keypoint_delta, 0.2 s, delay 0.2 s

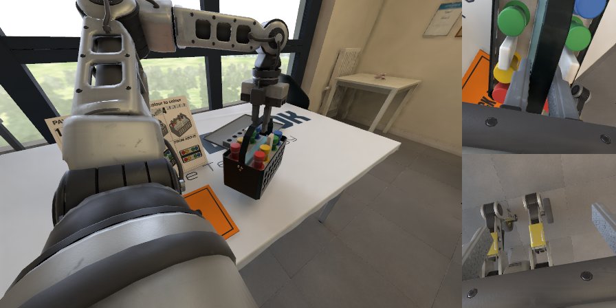R 369 145 -91, 0 100 0, 53 0 -85, 110. L 85 202 416, 0 100 0, 84 0 -55, 19. Base. Head 58 36. Camera 1192, 0 59 81, 100 0 0

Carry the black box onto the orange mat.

R500500499 L500496499484500511516500491 B380500504 E500500
